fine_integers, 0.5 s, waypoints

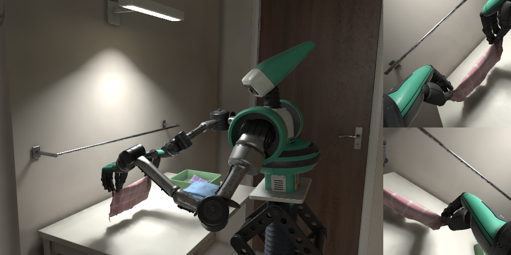R 521 116 990, 28 7 -96, 96 -5 27, 0, tips 16 41 124, 22 51 126, 7 50 126, -12 47 122, -28 49 109. L 532 321 989, 23 -12 -97, -90 36 -26, 0, tips 14 -36 124, 22 -48 125, 4 -48 126, -13 -47 122, -27 -49 109. Base. Camera -242 1321 1414, 42 -90 -15, -91 -42 1
52087,11585,99025,21509,20602,3822,0,1616,4094,12408,2198,5142,12598,677,4957,12576,-1226,4678,12178,-2786,4863,10914,53152,32124,98903,-16735,24887,-3455,0,1439,-3557,12401,2215,-4840,12497,375,-4819,12572,-1255,-4678,12170,-2748,-4897,10949,0,0,0

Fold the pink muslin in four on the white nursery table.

51950,11595,99137,21628,20537,3835,0,2041,7851,10225,1867,2914,11446,484,3794,11944,-1227,4706,12177,-2791,4939,10913,53015,32119,99004,-16722,24874,-3467,0,1635,-5051,11903,2026,-3941,12104,402,-4401,12310,-1256,-4679,12173,-2755,-4894,10950,-22,-31,0
